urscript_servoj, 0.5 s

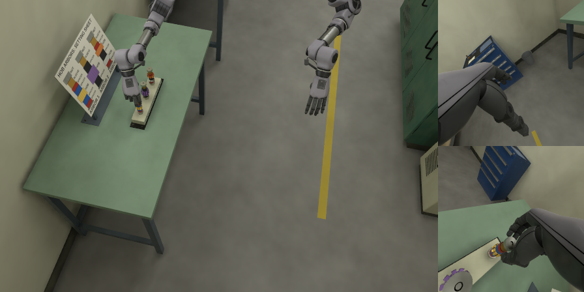R joints 7 24 82 45 -60 -38, 497 -392 159, -1 -2 -100, 87 49 -2, 37, tips 14 20 125, 23 72 125, 5 73 125, -11 40 66, -27 38 59. L joints -24 56 122 30 -53 33, 408 432 305, 0 0 -100, -100 0 0, 96, tips 15 12 123, 26 -105 124, 5 -106 125, -16 -106 122, -40 -102 103. Torso joints 738. Base. Camera 1511 223 1677, -49 -9 -87, -23 97 3
servoj([0.1277, 0.4228, 1.4392, 0.7795, -1.0492, -0.6648]) # right
rq_move(156) # right
set_thumb([0.014, 0.020, 0.125]) # right
set_index([0.023, 0.072, 0.125]) # right
set_middle([0.005, 0.073, 0.125]) # right
set_ring([-0.011, 0.040, 0.066]) # right
set_little([-0.027, 0.038, 0.059]) # right
servoj([-0.4113, 0.9705, 2.1237, 0.5285, -0.9325, 0.5704]) # left
rq_move(0) # left
set_thumb([0.015, 0.012, 0.123]) # left
set_index([0.026, -0.105, 0.124]) # left
set_middle([0.005, -0.106, 0.125]) # left
set_ring([-0.016, -0.106, 0.122]) # left
set_little([-0.040, -0.102, 0.103]) # left
set_torso([0.738])
set_base([0.000, 0.000, 0.0000])

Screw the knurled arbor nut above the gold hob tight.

servoj([0.2843, 0.4596, 1.2404, 1.0296, -1.2876, -1.1988]) # right
rq_move(229) # right
set_thumb([0.015, 0.028, 0.124]) # right
set_index([0.022, 0.065, 0.125]) # right
set_middle([0.005, 0.065, 0.125]) # right
set_little([-0.027, 0.038, 0.058]) # right
servoj([-0.4099, 0.9693, 2.1237, 0.5280, -0.9343, 0.5692]) # left
set_base([0.000, 0.000, -0.0003])
